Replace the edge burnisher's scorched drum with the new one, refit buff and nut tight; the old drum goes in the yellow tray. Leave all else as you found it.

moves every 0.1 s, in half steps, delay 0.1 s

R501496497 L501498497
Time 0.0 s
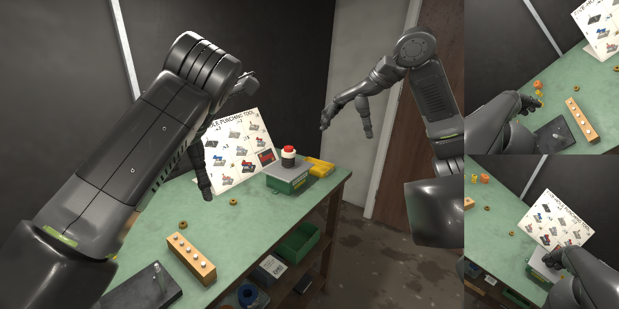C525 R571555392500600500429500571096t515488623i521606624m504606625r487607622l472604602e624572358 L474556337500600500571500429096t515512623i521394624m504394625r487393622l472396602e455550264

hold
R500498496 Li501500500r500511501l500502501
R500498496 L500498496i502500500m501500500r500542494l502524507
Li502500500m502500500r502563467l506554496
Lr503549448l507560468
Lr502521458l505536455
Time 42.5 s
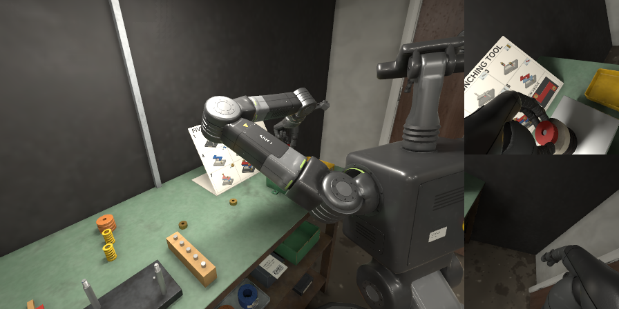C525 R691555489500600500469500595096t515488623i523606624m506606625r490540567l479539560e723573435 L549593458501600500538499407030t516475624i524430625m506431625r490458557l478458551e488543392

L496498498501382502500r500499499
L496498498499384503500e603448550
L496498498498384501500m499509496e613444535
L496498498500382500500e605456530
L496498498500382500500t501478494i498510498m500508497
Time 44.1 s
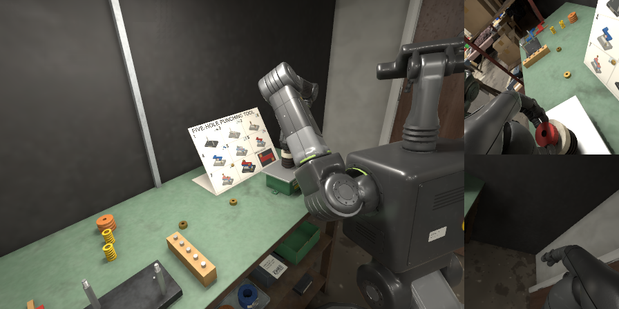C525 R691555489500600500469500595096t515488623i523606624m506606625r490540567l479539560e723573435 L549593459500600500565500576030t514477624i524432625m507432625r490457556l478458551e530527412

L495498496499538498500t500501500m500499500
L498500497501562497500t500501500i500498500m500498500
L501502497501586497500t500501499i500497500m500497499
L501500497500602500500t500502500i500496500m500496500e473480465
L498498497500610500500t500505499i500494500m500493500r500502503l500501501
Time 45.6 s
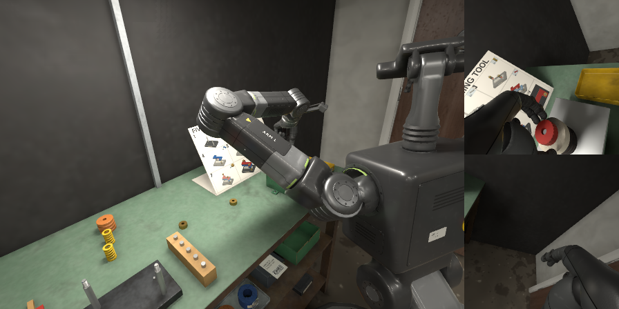C525 R691555489500600500469500595096t515488623i523606624m506606625r490540567l479539560e723572435 L549593458500600500506500400046t515484624i524423625m507423625r490459565l478462559e488536384

L497500499501596497500e454588503
L497500499499598498500e466608532
L497500499499604498500e480616553
L496500500499604498500
L497500499501590497500
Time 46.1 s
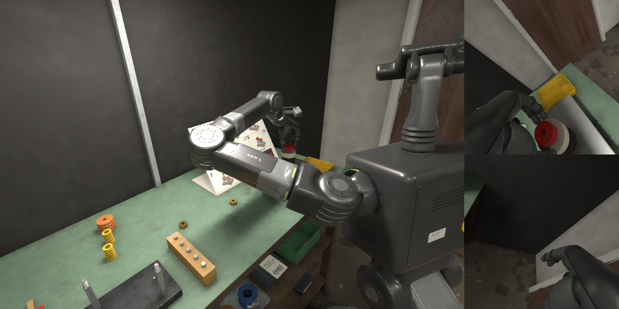C525 R691555489500600500469500595096t515488623i523606624m506606625r490540567l479539560e723573435 L549593458499600500426499432046t515484624i524423625m507423625r490459566l478461559e478560388

L501498497501566497500
L501498494500536500500
hold
hold
hold
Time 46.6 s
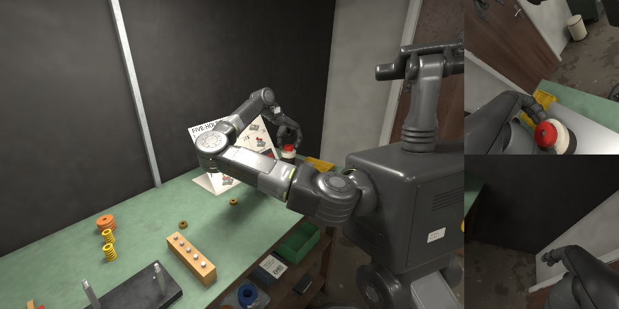C525 R691555489500600500469500595096t515488623i523606624m506606625r490540567l479539560e723573435 L549593458500600500403500476046t515484624i524423625m507423625r490459566l478461559e481567396

Lt500497500i500502500m500502500
Lt500491500i500508500m500508500
Lt500496500i500501500m500501500
Lt502482496i499508499m499508498r500500498l501499499
Lt500497500i500503500m500504500r500500501l501500500
Lt500503501
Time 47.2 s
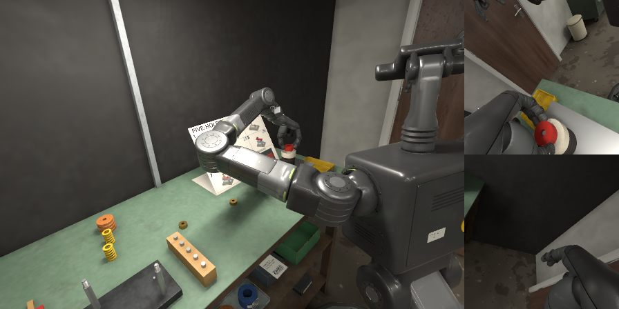C525 R691555489500600500469500595096t515488623i523606624m506606625r490540567l479539560e723573435 L549593458500600500403500475031t515475624i523429625m506429624r490459565l479461559e481567396

Lt501487497i500505499m500505498r500501500
Lt503469489i498513497m499512495r500500497l500500498
L496500498500496500500t505459482i498518495m499517493
L498498497500472500500t505462484r500500497l501500497
L499498498500444500500i498519494m500518493r500500497l501499497
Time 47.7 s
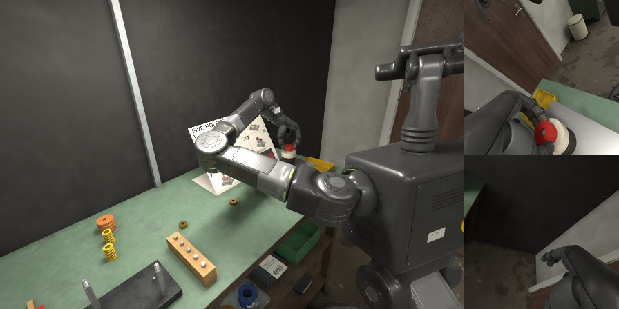C525 R691555489500600500469500595096t515488623i523606624m506606625r490540567l479539560e723573435 L549593458500600500403500475028t515473624i524430625m506430624r490460564l479461558e481567396

L501498497500420500500t504465486i497518495m500517494e484464453
L499498498500406500500t503470489i497515496m500515495r500500497l500500498
L499498498500400500500t503474491i498513497m500513496l500500498e500442462
L499500498500400500500t502478493i498511497m500511497r500499497l500500498
L497498499500398500500t502482495i498509498m500509498l500499498
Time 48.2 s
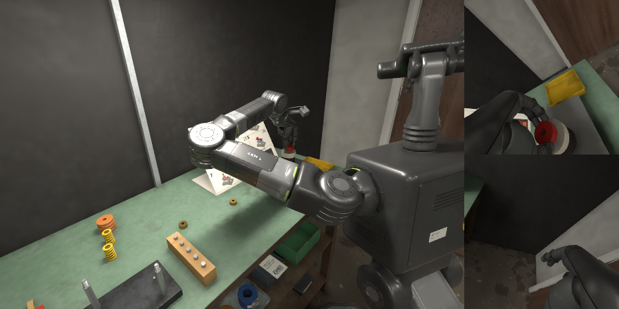C525 R691555489500600500469500595096t515488623i523606624m506606625r490540567l479539560e724572434 L549593458500600500448500415029t515473624i524430625m506430625r490460559l479461553e478559387

L497498499500396500500t502483495r500499498
L497500499500392500500t502483495i498508498m500508497l500499499e549434535
L496500498500388500500t501481495i499509498m500509497r499499499l500499499
L496498498500384500500t501477493i498511497m500510496e586426556
L497498499500380500500t501474491i498514496m499512496r500499499l500499499e597428559
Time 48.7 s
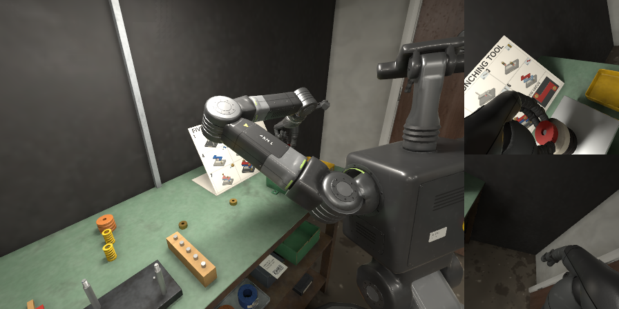C525 R691555489500600500469500595096t515488623i523606624m506606625r490540567l479539560e723573435 L549593458501600500529500404029t516474624i524430625m506430625r490458557l478459552e488543392

L496498498500380500500t501473491r500499499
L496500498498382501500t501472490e603450550
L496500498498382501500i498513497m500511496e617442534
L495498496498380501500e606458532
L495498496500382500500t501473491i498512497
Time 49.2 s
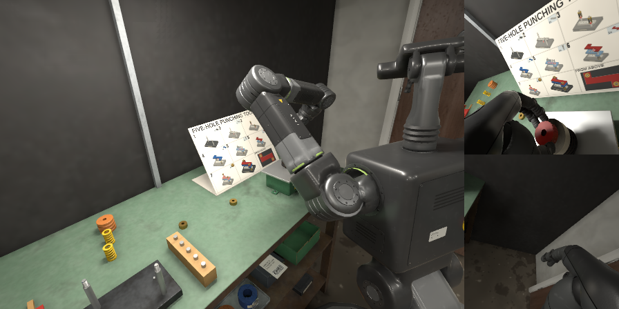C525 R691556489500600500469500595096t515488623i523606624m506606625r490540567l479539560e723572435 L550593459500600500597500477029t516475624i524431625m505432624r490457556l478458551e514527404

L493500497500382500500
L495500496499386498500t500475492i498511497m500509497e539520539
L497500495499404498500t500476493i499509498m501508498e544502520
L497498495499426498500t500477493m501507498e562478500
L497494495499458498500t501478494i499508498
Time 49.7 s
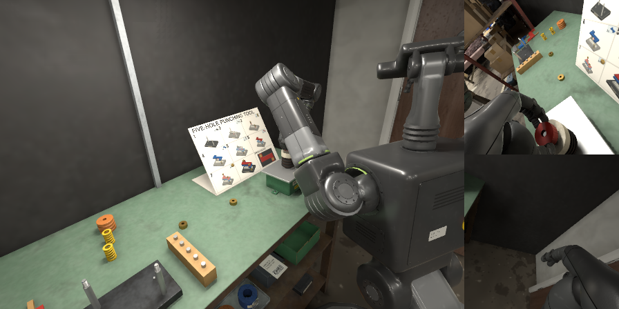C525 R691556489500600500469500595096t515488623i523606624m506606625r490540567l479539560e723572435 L549593459500600500568500573029t515476624i524432625m506432625r490457556l478458551e528528412

L497492495t502479494i499507498m500506498
L497494495501498497500t502480495i499506499
Lt502480495
Lt502481495m500505498
hold
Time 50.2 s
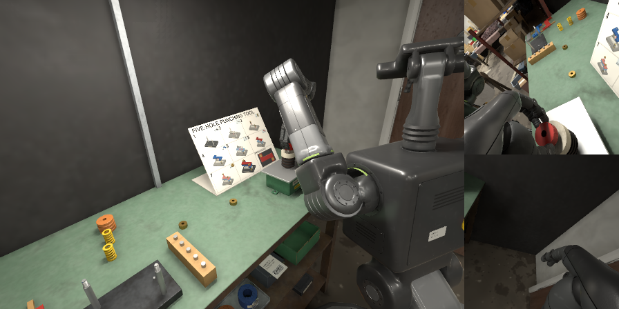C525 R691555489500600500469500595096t515488623i523606624m506606625r490540567l479539560e723572435 L549592459500600500558500581030t514476625i524432625m506432625r490457556l478458551e534525411

Lt502482495i499505498
hold
Ri500498501 Lt502479494i499506498
R490498495t500506501i500492501m500494500 L498490497t502476493i498508499m500507498
R477498491500498500500t500511501m500488500 L497478495t503473491i498509498m500509497
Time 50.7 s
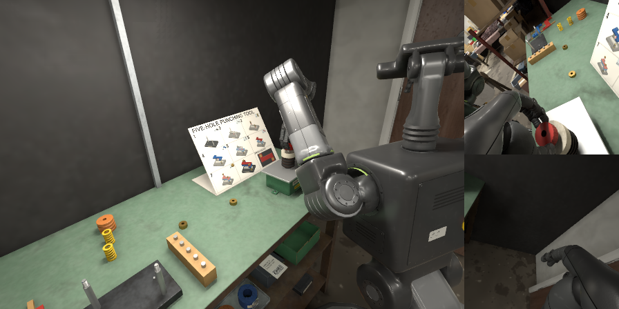C525 R691555489500600500469500595096t515488623i523604625m506606625r490540567l479539560e723572435 L549592459499600500558500581030t515476624i524432625m506432625r490457556l478458551e534525411

R450496485500496500500t500508501m500489500e496494505 L476472482499512498500t503472491i498510498e490482478
R420496480500494500500t500506500i501496500m500495500e490488511 L442474459499530498500t503474492e460468449
R396498474500492500500t500505501i500497500m500498500r500500499e485482517 L413486442501548497500t502477493i498511497e430466428
R381500470500490500500t500516501i500492501m500493500r500500497l500500498e479478523 L399504432501560497500e409474414
R373502470500488500500t500503500i500499500m500499500r500500499l500499500e474472526 L394520428500570500500t502479494m500510497e401488405
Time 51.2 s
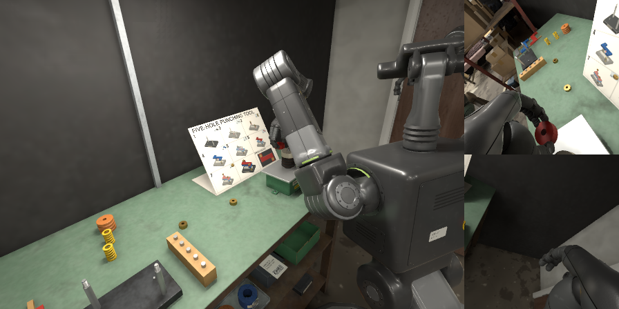C525 R673556485500600500464500593078t515501625i524594626m506594625r490540566l479539560e721570437 L536587450500600500576500565029t515474624i524430626m506430625r490457556l478458551e526519402

R375504471500488500500t500509500i500495500m500495500r500500499l500500499e466472532 L394530428500576500500t502480494i499510497m500509497e381514400
R376506470500486500500t500492499i500502499m501503500r500500501l500500501e459470536 L396536431500578500500e352558400
R376506470501486502500e455466534 L399542432500580500500e349586388
R379508471501486502500e449468535 L401548435500578500500t501478493i498511497m500510496e370598372
R383508470500486500500i500501500m500501500e442472540 L409548437500576500500t502476492i498512497m500511496e393610360
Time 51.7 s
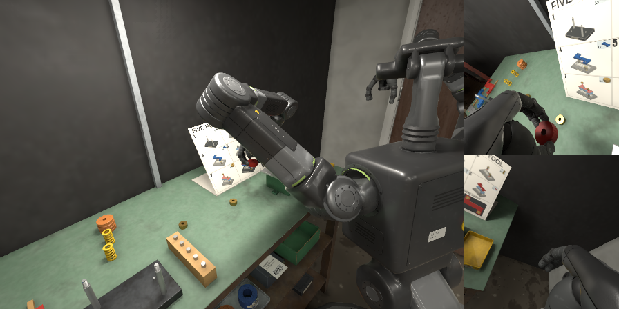C525 R641558478501600500454500589076t515502625i523593625m507593625r490540566l479539559e711562446 L509597433501600500600499502029t516474624i524430625m506430625r490457556l478458551e492528375

R393508471498486501500e438474540 L417550442501570502500e412632357
R403510475499488503500 L429552448501564502500t502475492i498513497m500512496e433654367
R412510478501490502500 L439552456500556500500e456680388
R413510480500488500500 L445556462500552500500
R406514480500488500500 L444570460500552500500t502476492m500511496e512694393
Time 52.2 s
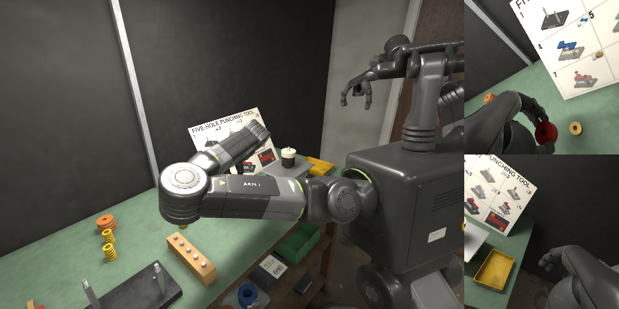C525 R617560473500600500445500583078t515500624i524593625m507593625r490540566l479539560e696555455 L491608421501600500587499451029t516474624i524430625m506430625r490457556l478458551e471564341

R395516477501488502500 L447580463501552502500e540660396
R388520474501486502500 L459584469499544503500t501477493i498512497e546596409
R383524473500484500500 L476578482501536502500e539544432
R383528473498486501500 L490560492501520502500m500510496e523510459
R383532473499486503500 L499542498t502478493i498511497e511502481
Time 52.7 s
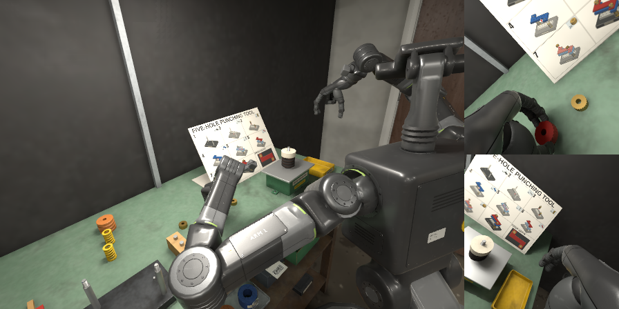C525 R586566466501600500434501575078t515500624i524593625m507593625r490540566l479539560e674551463 L479630413501600500559500419029t515474624i524430625m506430625r490457556l478458551e478597318

R386538474501486502500 L503524501e503496491
R388546474501488502500 L503510501m500510497
R394556476501488502500 Lt502476493i498512497m500511497
R409566480501490502500 Lt502475492
R434576486501492502500e448534505
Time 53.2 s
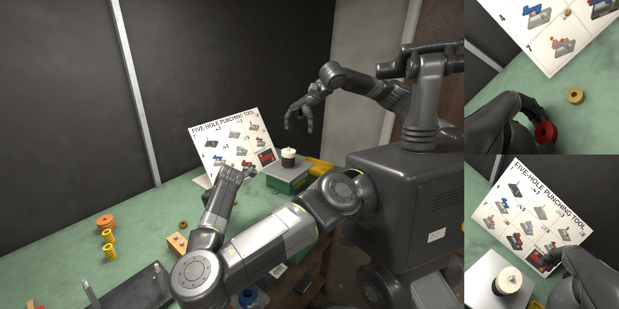C525 R556578460501600500426501567078t515500624i524593625m507593625r490540566l479539560e649552466 L479635413500600501558501419029t515474624i524430625m506431625r490457556l478458551e479596315

R461580492499494503500e471536507
R483576496499496503500e492536510 Lt502476492
R497564499
R503550501
R503530501
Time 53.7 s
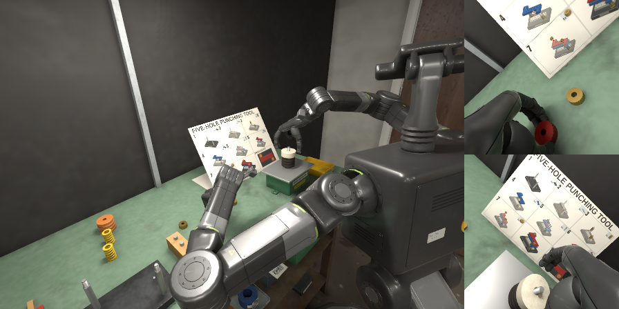C525 R549597458500600500423500564078t515500624i524593625m507593625r490540566l479539560e642561467 L479635413500600501558501419029t515474624i524430625m506431625r490457556l478458551e479597315

hold
R503502501500500500500
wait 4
R503498501
hold
R503496501
hold
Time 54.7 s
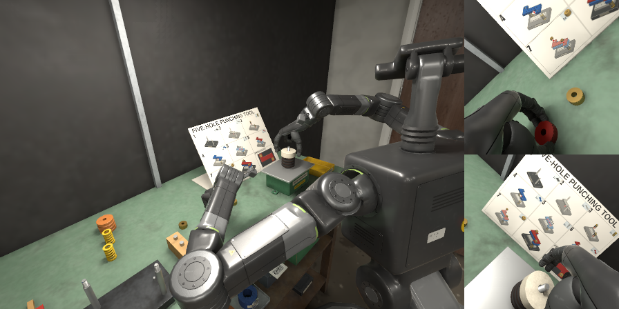C525 R549599458500600500423500564078t515500624i524593625m507593625r490540566l479539560e642564468 L479635413500600501558501419029t515474624i524430625m506431625r490457556l478458551e479597315

R503498501
Lt502477493
Rt500502500i500498500m500499500 Lt502479494i498510498m500509497
Rt500507500i500492500m500493500 Lt501490498i499505499m500504499
Rt500512500i500487500m500488500 Lt500501500i500499500m500500501
Rt500512500i500488500m500488500 Lm500499500
Rt500506500i500497500m500497499 Lt500501500i500498500m500498500
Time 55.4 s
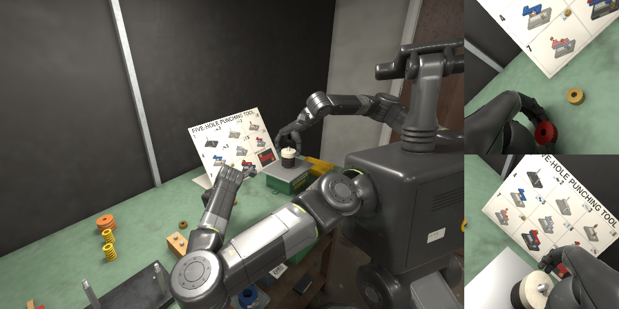C525 R549599458500600500424500564064t515507624i524585625m507586625r490540566l479539560e643564468 L479635413500600501558501419031t515475624i524429625m506430625r490457556l478458551e479597315

Rt501520497i499491499m500492498r500501498l500500498 Lt500501500i500498500m500498500
Rt503536492i499484498m499485496r500500497l501500497 Lt500503500i500496500m500496500
Rt504543487i499480496m499481495r500500497 Lt500511500i500491500m500491500r500500503l500502504
Rt503538490i499482497m500483496r500500497l501501497 Lt500515500i500487500m500486500r500501504l500501503
Rt503536490i498481497m500483496r500500497 Lt500518500i500484500m500484500r500502507l501502505
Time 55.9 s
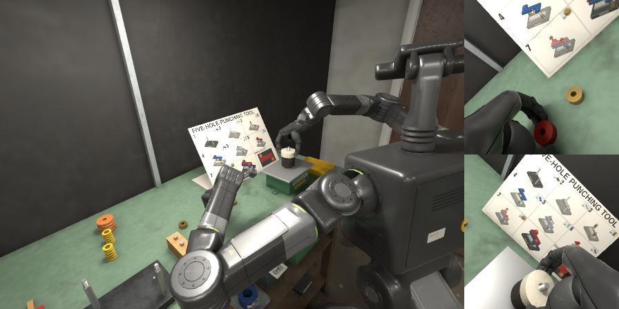C525 R549599458500600500423500564050t515514624i524579625m506580625r490540563l479539557e643564468 L479635413500600500558500419042t515480624i524423625m506424625r490457557l478459552e479597315

Rt502529493i498485497m500486497r500500497l500500498 Lt500512500i500490500m500490500r500501504l501501503
Rt501522496i499489498m500490498r500500497l500500498 Lr500499503
Rt501516498i499492499m500493499l500500498 Lr500500502l500500502
Rt501512499i500494500m500495500r500501497l500501498 Lr500500502
Rt501509499i500496500m500497500l500501498 Ll500500502
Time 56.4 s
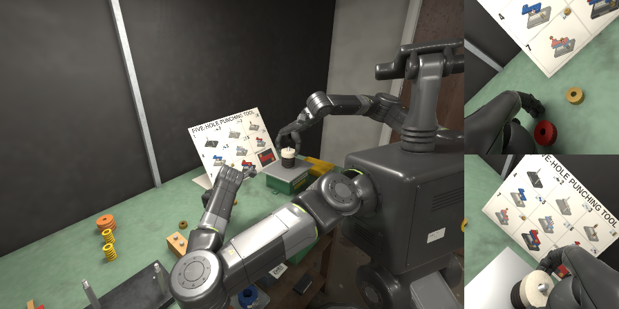C525 R549599458500600500424500564051t515513624i524578625m506579625r490540559l479540553e643564468 L479635413500600500558500419074t515498624i524409625m506409625r490458563l478461557e479597316

R502486499r500501499 L503480501r500501501
R502472499t501511499m500496499r499502500 L502456499r500501501l501500501
R503454501t501516498i499493499m500494498r499502500l500501500 L479434497500498500500r500501501l501500501
R502442499t501519498i499492499m500493498r500501499 L448422493500494500500
R483448478500498500500i499491499m500492499r500501499 L415430490500490500500
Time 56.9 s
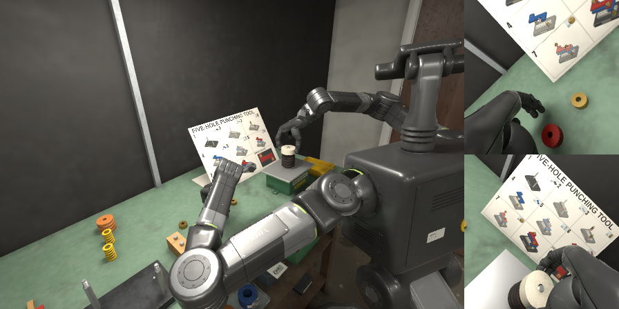C525 R549595459500600500424500564051t515513624i524579625m506580625r490542557l478541551e642561468 L477628413500600500559500419074t515498624i524409625m506409625r490460565l479461559e478596316

R459470448500496500500m500492499 L394448487500486500500e496498505
R441502426500494500500 L378466484498486501500e495498510
R433530417500494500500t501517498 L372476482498484501500e493494512
R434554419500492500500t501516498i499492499m500493498e428484466 L373484484500484500500e491488515
R437568421500492500500e432470458 L372490485501484502500
